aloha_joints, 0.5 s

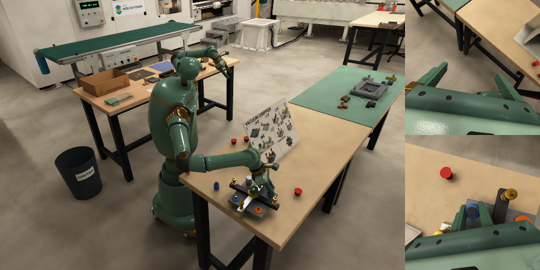R joints 53 77 -35 89 -131 79 -6, 561 -555 80, 52 -8 -85, -15 -99 0, 27. L joints 71 123 -36 129 -85 74 -13, 369 435 277, 61 -10 -79, -17 -99 0, 110. Torso joints 257. Base. Camera 346 -1427 953, -9 83 -55, 100 8 -5
[1.246, 2.144, -0.624, 2.249, -1.483, 1.299, -0.234, 1.00, 0.924, 1.343, -0.610, 1.550, -2.279, 1.377, -0.111, 0.24, 0.257, 0.000, 0.000, 0.000]

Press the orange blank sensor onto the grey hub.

[1.247, 2.145, -0.626, 2.249, -1.483, 1.298, -0.235, 1.00, 0.964, 1.342, -0.614, 1.548, -2.292, 1.431, -0.137, 0.45, 0.257, 0.000, 0.000, 0.000]
